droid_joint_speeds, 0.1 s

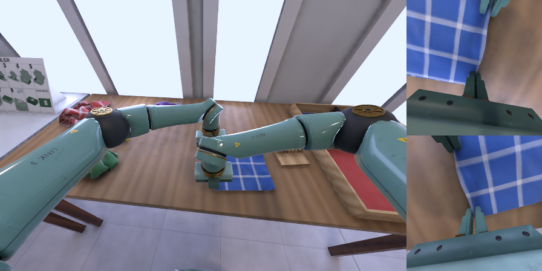R joints 100 11 -108 106 -129 92 67, 419 -13 18, 8 -7 -99, 6 -100 7, 8. L joints 93 6 -97 65 -115 93 35, 547 1 16, -12 -8 -99, -8 99 -7, 2. Torso joints 238. Base. Head 5 45. Camera 190 7 494, 70 6 -71, 9 -100 0

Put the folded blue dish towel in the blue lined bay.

[0.12, 0.17, 0.14, 0.20, 0.10, 0.00, -0.06, 0.93, 0.21, -0.12, -0.07, -0.04, 0.04, 0.25, -0.06, 1.00, 0.001, 0.000, 0.000, 0.00, 0.00, 0.00]
